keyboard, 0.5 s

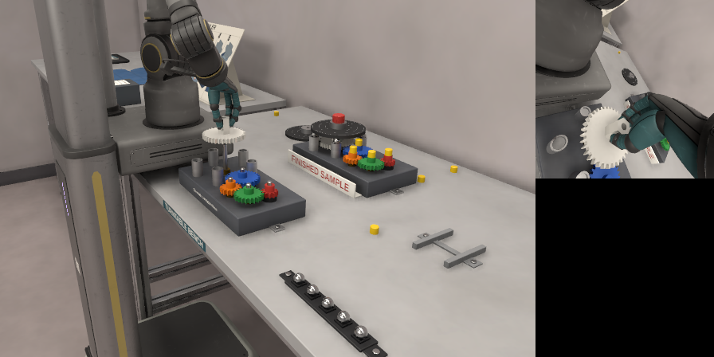R -92 298 997, 0 100 0, 52 0 85, 16, tips 13 24 104, 17 55 105, 3 51 105. Base. Camera 457, 0 40 92, 100 0 0

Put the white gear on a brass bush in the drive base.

> d1 f7 w2 e4 x15
